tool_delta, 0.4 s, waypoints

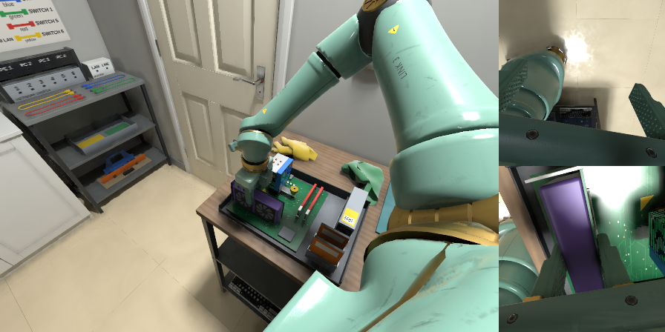R 14 479 390, 0 100 0, 57 0 82, 33. L -495 348 -307, -1 100 0, -66 -1 75, 110. Base. Head -41 43. Camera 566, 0 68 73, 100 0 0

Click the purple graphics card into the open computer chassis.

R500500498500500500498 L500500500500500500500 B500500500
